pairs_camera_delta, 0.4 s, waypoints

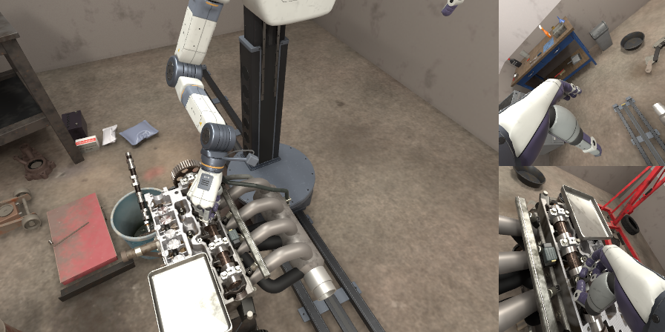R -103 135 873, 1 68 73, -37 68 -63, 0, tips 18 36 106, 20 56 108, 7 45 64, -10 42 57, -22 41 52. L 366 -230 500, 1 68 74, -44 -66 61, 96, tips 15 12 123, 21 -106 124, 4 -106 125, -13 -107 122, -28 -104 102. Base. Camera 1474, -1 -68 -74

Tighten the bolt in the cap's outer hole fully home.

R: position x=+1 y=+1 z=+1 rotation rx=+0.0 ry=-5.4 rz=-5.7 grip=+1 thumb thumb_x=+0 thumb_y=-3 thumb_z=+1 index index_x=+0 index_y=+2 index_z=+0 middle middle_x=+0 middle_y=+1 middle_z=-1 ring ring_x=+0 ring_y=+0 ring_z=+0 little little_x=+0 little_y=+0 little_z=+0 | L: position x=+0 y=+1 z=+0 | base forward=+0 left=+0 turn_left=+0.0
